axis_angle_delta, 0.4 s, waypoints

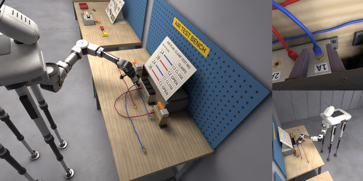R 849 -42 918, 47 -6 -88, 13 99 0, 36. Base. Camera 298 -894 1880, 38 59 -72, 89 -44 11

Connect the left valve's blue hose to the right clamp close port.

position: -2.2 -1.6 3.4; rotation: 0.00 0.02 -1.00 3.5
base: 0.0 0.0 0.0
